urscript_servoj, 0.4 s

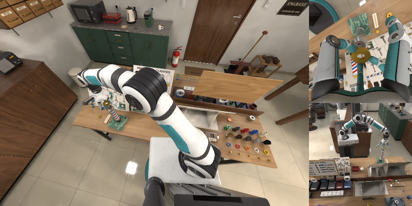R joints -58 41 76 0 63 58, 397 546 314, 0 0 -100, 100 0 0, 45, tips 0 -29 133, 89 -29 145, 19 25 135, -19 25 135, -100 -33 140. Torso joints 804. Base. Camera 12 193 936, 54 2 -84, 3 -100 0
servoj([-1.0158, 0.7091, 1.3254, 0.0038, 1.1060, 1.0164])
rq_move(183)
set_thumb([0.000, -0.029, 0.133])
set_index([0.089, -0.029, 0.145])
set_middle([0.019, 0.025, 0.135])
set_ring([-0.019, 0.025, 0.135])
set_little([-0.100, -0.033, 0.140])
set_torso([0.804])
set_base([0.000, 0.000, 0.0000])

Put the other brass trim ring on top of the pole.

servoj([-1.0139, 0.7019, 1.3369, 0.0037, 1.1017, 1.0145])
rq_move(207)
set_thumb([0.000, -0.024, 0.130])
set_middle([0.014, 0.021, 0.132])
set_ring([-0.015, 0.020, 0.132])
set_base([0.000, 0.000, -0.0001])
